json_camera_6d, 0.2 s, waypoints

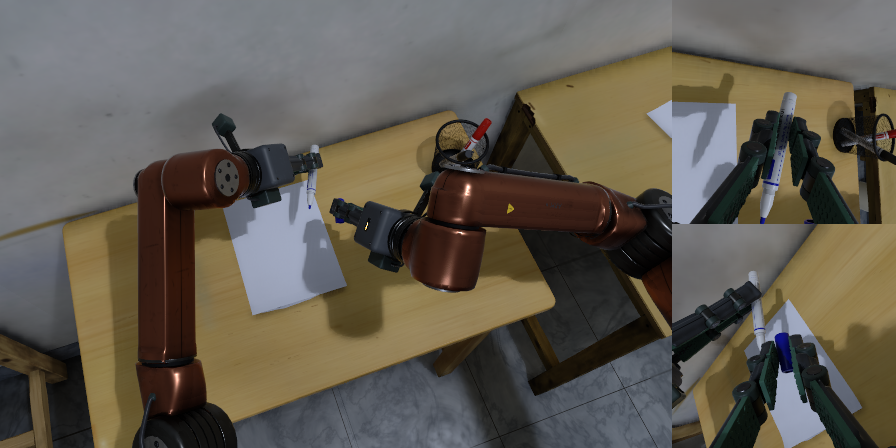R 17 -21 882, -42 -22 88, 85 24 47, 15. L -49 -103 948, 45 -17 87, 85 -23 -48, 14. Camera 935, -1 -43 -90
{"right": {"position": [0.017, -0.021, 0.882], "rotation": [0.317, -0.945, -0.083, 0.848, 0.243, 0.471], "gripper": 0.015}, "left": {"position": [-0.049, -0.103, 0.948], "rotation": [-0.281, -0.959, -0.045, 0.847, -0.226, -0.482], "gripper": 0.014}}

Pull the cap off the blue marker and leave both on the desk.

{"right": {"position": [0.024, -0.053, 0.950], "rotation": [0.055, -0.972, -0.227, 0.947, -0.021, 0.321], "gripper": 0.000}, "left": {"position": [-0.142, -0.054, 0.960], "rotation": [0.060, -0.983, -0.173, 0.900, 0.128, -0.417], "gripper": 0.000}}
